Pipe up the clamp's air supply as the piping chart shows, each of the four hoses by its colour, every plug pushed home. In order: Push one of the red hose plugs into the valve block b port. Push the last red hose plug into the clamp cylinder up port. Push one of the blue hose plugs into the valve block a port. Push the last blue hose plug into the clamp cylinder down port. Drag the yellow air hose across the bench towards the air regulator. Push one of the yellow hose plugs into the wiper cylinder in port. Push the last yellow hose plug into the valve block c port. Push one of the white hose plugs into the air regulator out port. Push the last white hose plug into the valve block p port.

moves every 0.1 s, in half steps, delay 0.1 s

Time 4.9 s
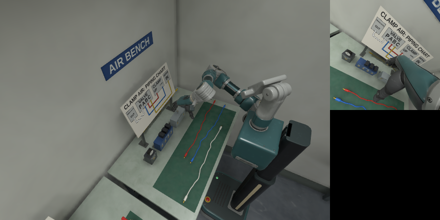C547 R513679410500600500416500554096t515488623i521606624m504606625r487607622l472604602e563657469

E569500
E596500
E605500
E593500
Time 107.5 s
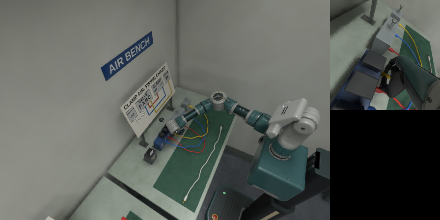C547 R499760429480597491556519581001t518534606i520556608m507545562r490543555l478542551e569683436

Ri501490493
Rt502512495i501488492
Rt503514493i503486491
Rt503516492i503485490
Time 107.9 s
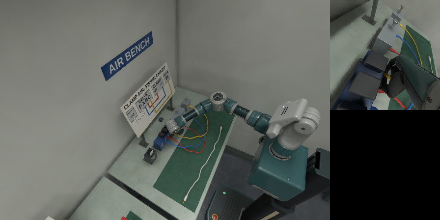C547 R499760429480597491556519581001t519535606i521556608m507545562r490543555l478542551e569684435

Rt502517490i501483487
Rt503516491i504485489
Rt502512494i502488493m500501499r500501499l500500499
R499498498t502508497i502491496
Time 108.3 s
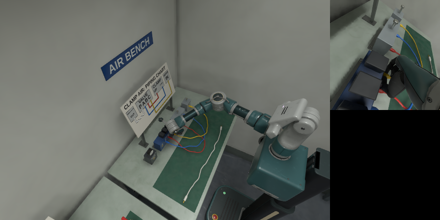C547 R498760429480597491556519581001t518535606i520556607m507545562r490543555l478542551e569683435

R496498501i501491495l501500500
Rt502510495i500488492m500500501r500500501
Rt502513493i501487491
Rt503515492i503486491
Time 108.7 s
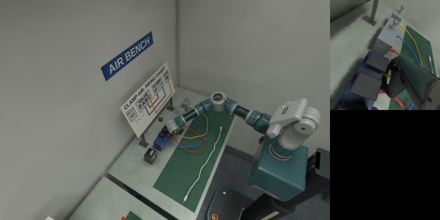C547 R498760429480597491556519581001t518534606i519556607m507546562r490544556l478542550e569684435

Rt503517491i503484490
R497498500t504519489i504482487
R494498502
R490496503
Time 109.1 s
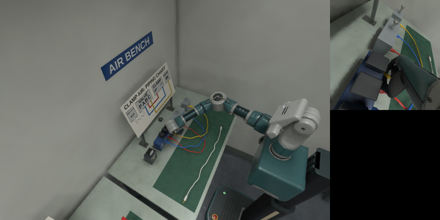C547 R498760429480597491556519581001t518535606i519556607m507546563r490544556l478542551e569684435

R485496507
R481496508
R479496510
R481496508
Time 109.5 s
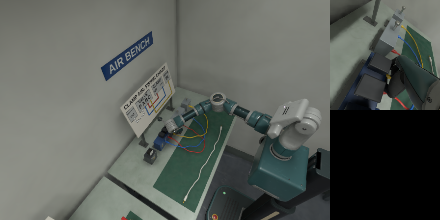C547 R496760430480598491556519581001t517535605i519556607m507546563r490544556l478542551e567684433

R484494509t503519489i504482488
R484494509
hold
R488494505
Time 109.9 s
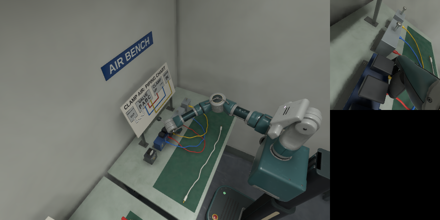C547 R495760431480598491556519581000t513536605i519556607m507546563r490544556l478542551e567684433

R496494501
R502496496
R508496493
R511496491
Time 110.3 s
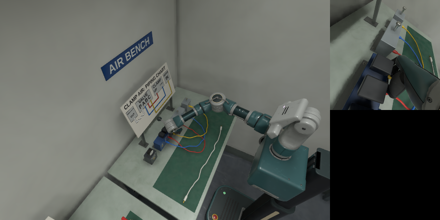C547 R496760431479597491556519581000t514536605i519556608m507546563r490544556l478542551e568684434

hold
hold
R506496492
hold
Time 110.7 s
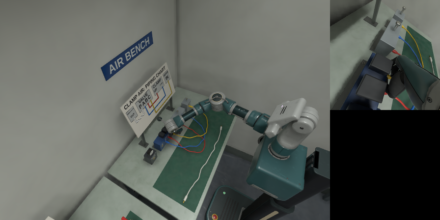C547 R496760430479597491556519581001t515535606i519556608m507546563r490544556l478542551e568684435

hold
R503498495t503514492i503486491
R502498496t501505498i501495498
Rt500499500i501500500
Rt500499500i500501500
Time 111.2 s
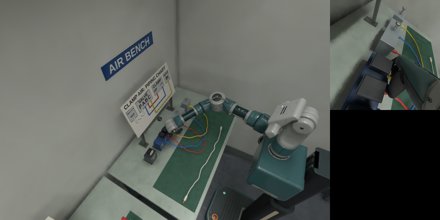C547 R496760430479597491556519581002t515535606i519557608m507546563r490544556l478542551e568684434

Rt500498500i500501499
R503498495t500498499i500501499
R509484489t500498499i500502499
R515468477t500497500i499502500
